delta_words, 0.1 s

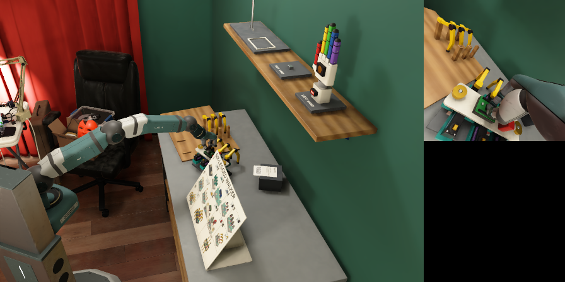R -10 1132 1511, 1 100 1, 86 -1 50, 0, tips 13 40 123, 18 49 125, 7 44 68. Base. Camera 1258, 0 58 81, 100 0 0

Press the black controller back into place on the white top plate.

R right 1 down 26 tipleft 1t502512496i502493496m500500497
